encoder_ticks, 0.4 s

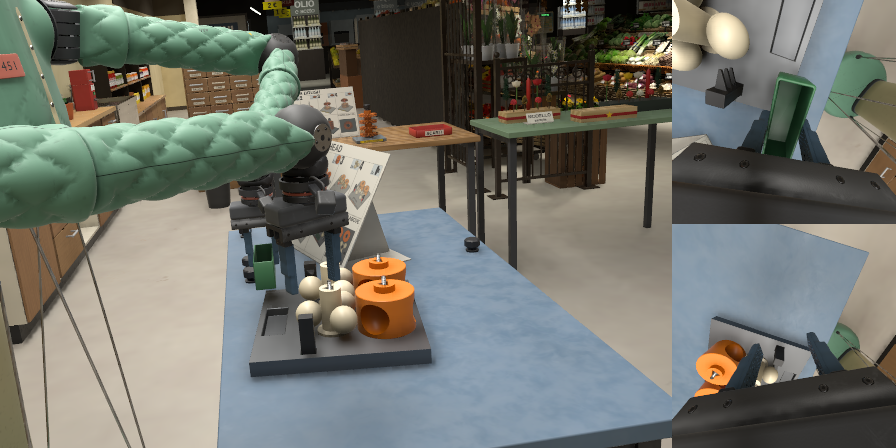R joints 66 53 -80 112 -107 86 -73, 698 -244 1017, 0 1 -100, -75 -66 0, 62. L joints 79 42 -113 126 65 -71 12, 533 110 929, 0 0 -100, -98 -22 0, 39. Torso joints 860. Base. Camera 870 -1137 1354, -14 95 -27, 99 12 -8
2794,2648,1143,3325,827,3032,1217,62,2951,2525,766,3478,2783,1238,2187,39,860,0,0,2048

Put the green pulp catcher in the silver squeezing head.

2795,2649,1143,3327,828,3032,1218,62,2949,2403,794,3395,2822,1227,2181,0,859,0,0,2048
